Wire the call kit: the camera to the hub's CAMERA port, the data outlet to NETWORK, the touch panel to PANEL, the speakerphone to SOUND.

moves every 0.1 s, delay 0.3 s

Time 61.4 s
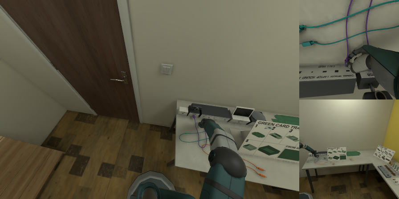C554 R619706346565538566458590491000t519557617i524575625m505541564e562601259 E600554

R499499509502501500500
R500500507
R501499505
R501499504
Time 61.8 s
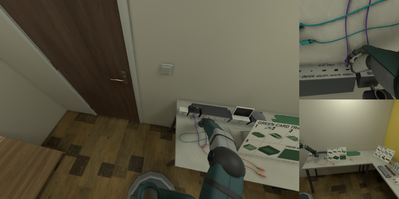C554 R618706348566536566457590493000t519557617i524575625m505541564e561602259 E600554

R500499505
R500499505
R500499505
R500499505
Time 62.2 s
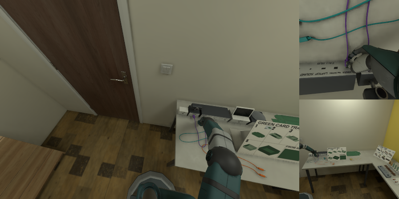C554 R619706350566536566457590494000t519557617i524575625m505541564e561605260 E600554

hold
R501499504
hold
hold
